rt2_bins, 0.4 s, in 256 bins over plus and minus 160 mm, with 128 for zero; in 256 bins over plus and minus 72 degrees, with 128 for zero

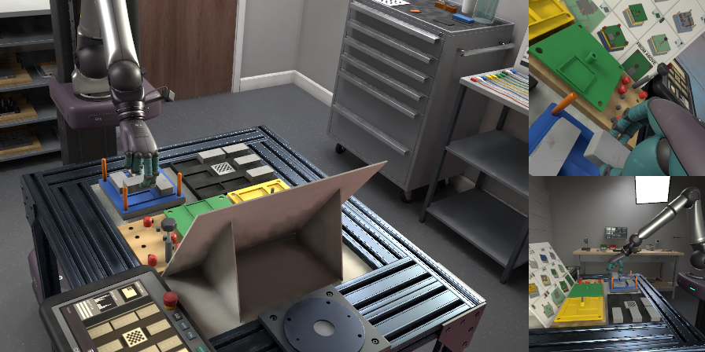R 563 -56 927, 1 -13 -99, 100 3 1, 28, tips 16 24 124, 23 68 126, 6 67 126, -10 42 56, -22 42 51. Base. Camera 1597 -443 1643, -69 49 -53, 53 84 9

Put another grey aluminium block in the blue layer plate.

0 127 128 118 128 128 128 219 127 128 128 128 128 128 128 128 128 128 129 128 128 128 128 128 128 128
